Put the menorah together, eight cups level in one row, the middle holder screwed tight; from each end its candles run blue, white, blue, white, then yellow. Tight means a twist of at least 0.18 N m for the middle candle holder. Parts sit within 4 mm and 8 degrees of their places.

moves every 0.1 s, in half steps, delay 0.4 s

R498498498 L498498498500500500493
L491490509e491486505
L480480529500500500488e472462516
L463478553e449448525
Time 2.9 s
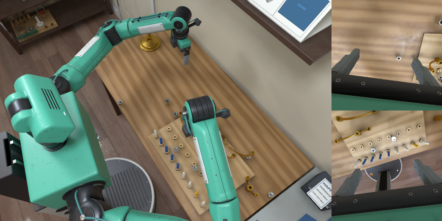C561 R518706334500600500541500409110e534688251 L510725449500600500541500409110e428708472

Re500500502 L450486575500500500495e431450527
L443492586e423450525
L439500589500500500495e426468520
L441500587e435490515
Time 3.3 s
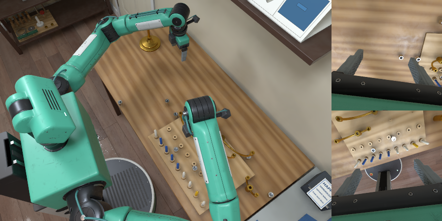C561 R518706334500600500541500409110e534689251 L506722456500600500541500409096e421701475

L443502586500500500497e447502511
L443504586e453504508
L444506582502500500494e452504506
L444506582
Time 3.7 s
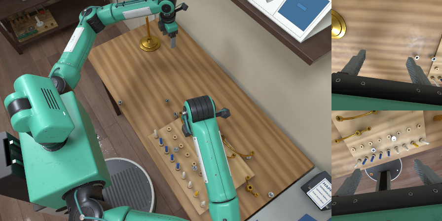C561 R518706334500600500541500409110e534688251 L493722476500600500541500409086e404694480

L447508584500500500494
L449510586
L451510585502500500494
L447508584
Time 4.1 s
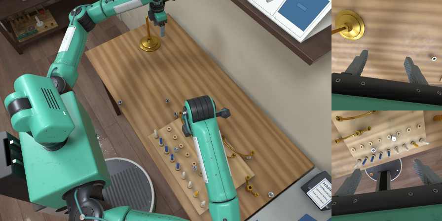C561 R518705334500600500541500409110e534688251 L480724497500600500541500409071e392695481

L444508582502500500497
L449506573
L461502556e498494500
L476500531e500494500
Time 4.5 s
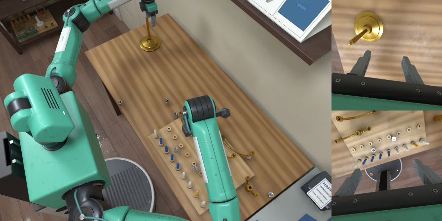C561 R518706334500600500541500409110e534688251 L470726514500600500540500409065e386697482

Le502496500
hold
hold
hold
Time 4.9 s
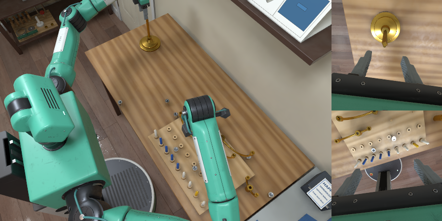C561 R518706334500600500541500409110e534689251 L461728527500600500541499409062e383696482

hold
hold
L499494494
hold
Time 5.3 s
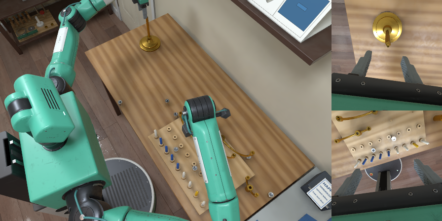C561 R518706334500600500541500409110e534688251 L461728528500600500541500409062e383696482

hold
hold
L500502498500490500503
L504506499500482500494
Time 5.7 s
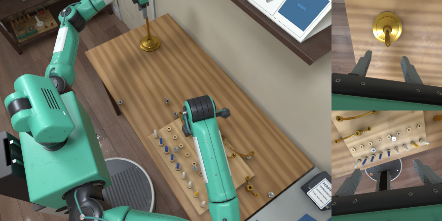C561 R518706334500600500541500409110e534688251 L461728527500600500541500409062e383696482

L506510501500474500500
L506510501500470500495
L506512501500468500500
L506512501500466500496
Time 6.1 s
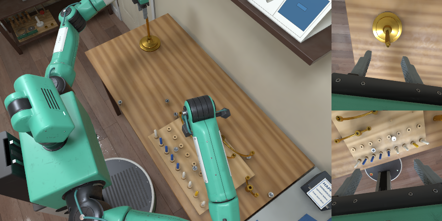C561 R518706334500600500541500409110e534688251 L462729527500600500547500412058e383696482

L506512503500466500500
L506512503500468500496
L506514501500470500500
L506516501500472500492
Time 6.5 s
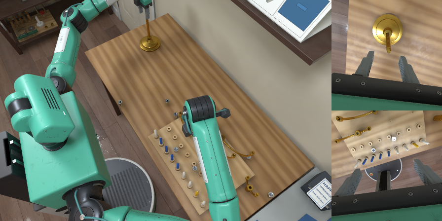C561 R518706334500600500541500409110e534688251 L463732528500600500567500426049e385697482

L504526499500478500500
L502538500500486500493
L500540500502492500500
L498536498
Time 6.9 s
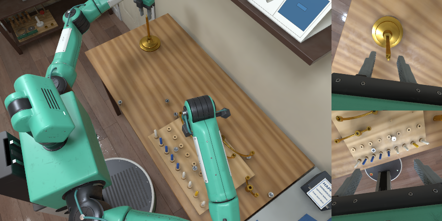C561 R518706334500600500541500409110e534688251 L465736530500600499584500445037e387699482

L497520496
hold
hold
L500496498500500500470
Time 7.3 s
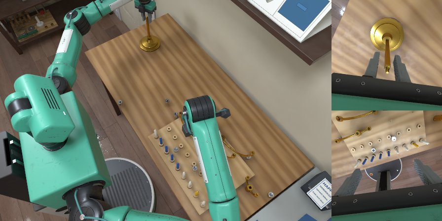C561 R518706334500600500541500409110e534688251 L465745530500600500586500449030e386701482

hold
hold
L496496499
hold
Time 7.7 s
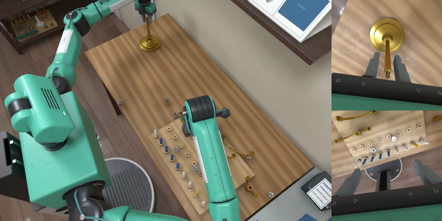C561 R518706334500600500541500409110e534688251 L466745530500600500586500449011e386702482

hold
L496480488
L497468474500498500500
L496466442500496500500e482486502
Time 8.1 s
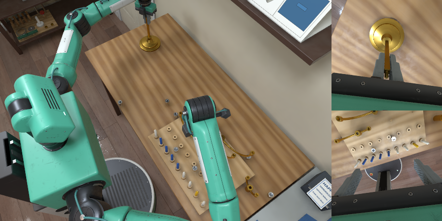C561 R518706334500600500541500409110e534688251 L466745530500600500586500449010e386702482

L498470409500496498500
L498468393498494498500
L496476394498494500500
L498484393500494500500
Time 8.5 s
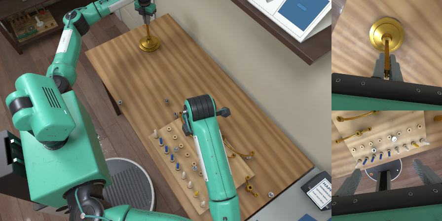C561 R518706335500600499541500409110e534688251 L465744525499600500587501451010e383701482

L498486391500492498500
L500482391500492498500
L500482391500494500500
L501484389500494500500
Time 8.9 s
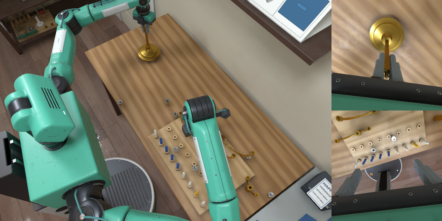C561 R518706334500600500541500409110e534688250 L465742502500600500589500455010e375701481

L501484389500494500500e512494502
L500486391500494500500e515492504
L498486391500492500500
L499486389500492498500
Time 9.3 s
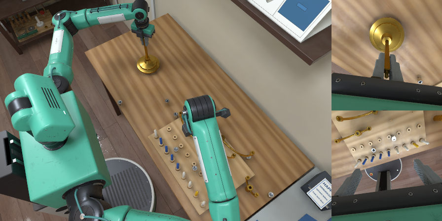C561 R518706334500600500541500409110e534688250 L465741479500600500592500460010e373701481

L502484391500494498500
L502486393500494500500
L500486393500492500500
L498486393500494500500
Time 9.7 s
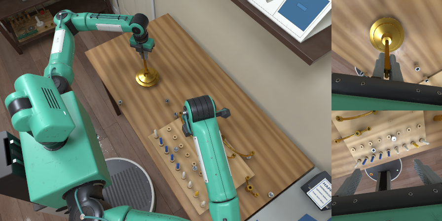C561 R518706334500600500541500409110e534688251 L464741455500600500594500466010e376701481

L495488390500494498500e570494497
L495490390500494500500e582490493
L498490391500494500500
L499490399500494500500
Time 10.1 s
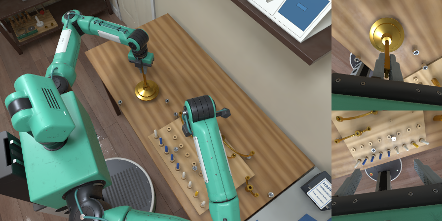C561 R518706334500600500541500409110e534688251 L464741432500600499596500471010e387701482

L498490411500494498500
L498494440
L498500468500498500500
L498506488
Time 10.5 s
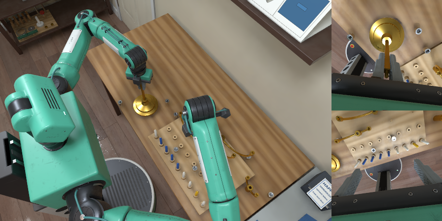C561 R518706334500600500541500409110e534688251 L463742409500600500597500476010e404700480

L499506496
L500500498
hold
hold
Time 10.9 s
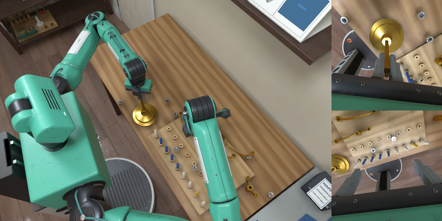C561 R518706334500600500541500409110e534688251 L463744401500600499598500478010e412702478

hold
L500504500500500500534
hold
hold
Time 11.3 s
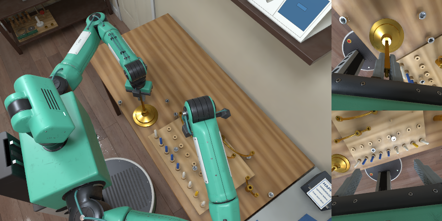C561 R518706334500600500541500409110e534688251 L463745401500600500597500478010e413702478

hold
L498494498
L498472498
L498446498
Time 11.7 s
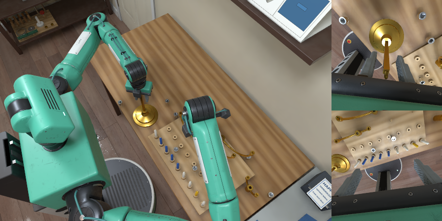C561 R518706334500600500541500409110e534688251 L464746401500600500598500478044e413702478

L498426498
L498418498
L495428509
L491444525
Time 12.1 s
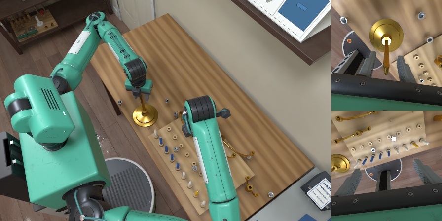C561 R518706334500600500541500409110e534688251 L463738401500600500597500478044e413700478

L484456559
L479466586
L477474598e401500517
L477482600
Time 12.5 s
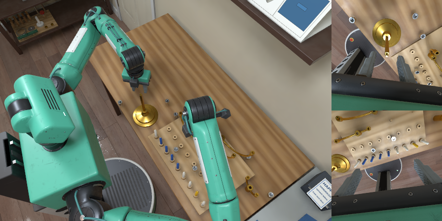C561 R518706334500600500541500409110e534688251 L463724404500600500597500478044e412693478

L479484600
L479486602
L480488604
L478490606
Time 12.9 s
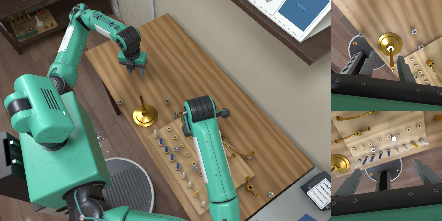C561 R518706334500600500541500409110e534688251 L458718427500600499597500478044e391693481

L477494600
L476500594
L482510573
L489516550
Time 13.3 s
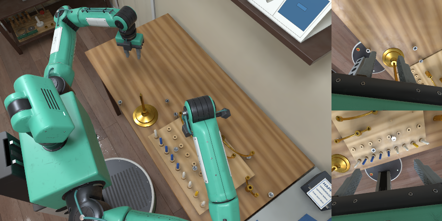C561 R518706334500600500541500409110e534688251 L453716450500600499597500478044e374695481

L495512523
L499502504
hold
hold
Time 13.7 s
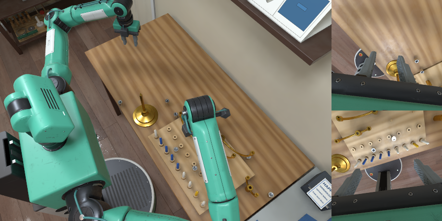C561 R518706334500600500541500409110e534688251 L450719465500600499598500478044e364697480

L500498498500500500500 B500500501
B496503511
B490507528
B484510543
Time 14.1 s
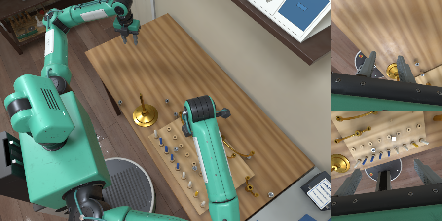C561 R518706334500600500541500409110e534688251 L450719466500600500597500478044e364697480

B481511551
B482512551
B485510543
B491506526
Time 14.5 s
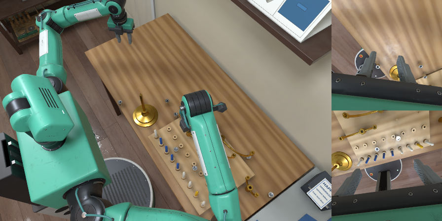C561 R513706344500600500548500412110e534688262 L434719470500600500599500485044e347697477

hold
L507496493
hold
hold
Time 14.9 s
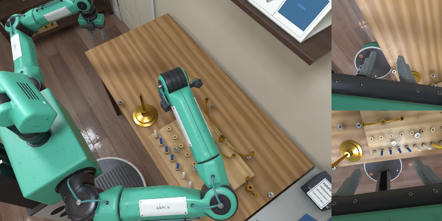C561 R499705360500600499558499419110e532689281 L406719475501600499600499498044e320697471

hold
hold
hold
hold
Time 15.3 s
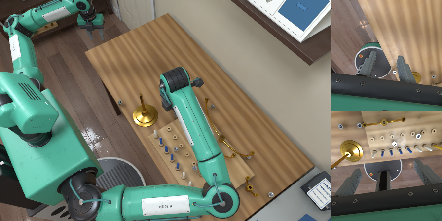C561 R500706360500600500558500419110e532688281 L407719475500600500600500498044e320697471

R501494496500510502500e497482494
R500486498498520502496e496464486
R504484497499528504500e494456483
R508490497501534506493e493460477
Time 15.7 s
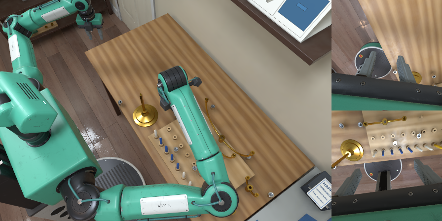C561 R500706360500600500558500418110e532688281 L407719475500600500600500498044e320697471

R514496496501536506500e493466475
R518500498501536506494e493472477
R518504498501536508500e493474475
R516506498503536508494e493478477
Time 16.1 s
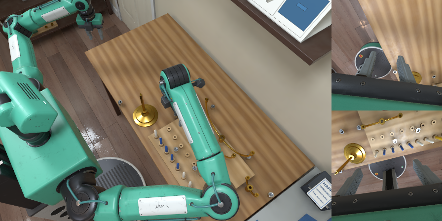C561 R501703360497600499541501409099e531680277 L407719475500600500600500498044e320697471

R516508500503534506500e497492480
R520512499501534506495e500502486
R522514499501536506500
R524514501503536506495
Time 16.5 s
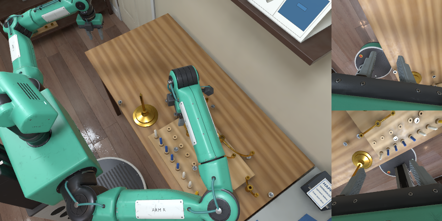C561 R505704360491600502514503401087e529674272 L407719475500600500600500498044e320697471

R524516501503536506500
R524518499503536506493
R524518499503534506500
R524518499503534506493
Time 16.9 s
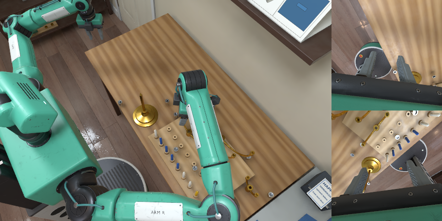C561 R511708361487599506483504401077e529675268 L407719475500600500600500498044e320697471

R524516501503536506500
R526516501503536506493
R526518501503536508500
R526518501503536508493e498504486
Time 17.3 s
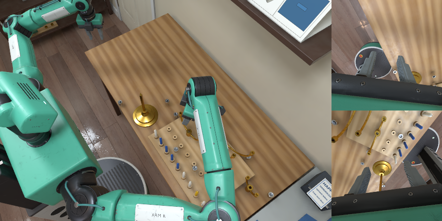C561 R516712362485598511457504410063e529678265 L407719475500600500600500498044e320697471

R526518499503534506500e498504486
R524516499503534504494
R526518499503536506500
R526518499503536506500
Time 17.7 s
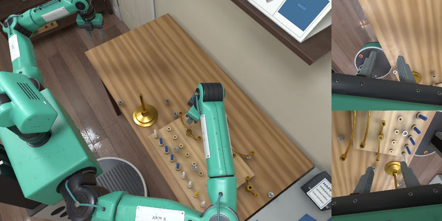C561 R521716362483597517436502423049e529680261 L407719475500600500600500498044e320697471

R526518501504536503500
R526518501506534501500
R526518501506534499500
R527518502508536499503
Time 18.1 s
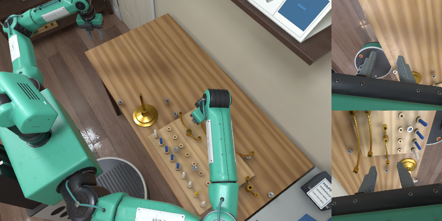C561 R528721363485596523416500446043e529682258 L407719475500600500600500498044e320697471

R527518504508536499500
R527516502508536499496
R526516501508536499500e497498490
R528518500506534499500e499502492
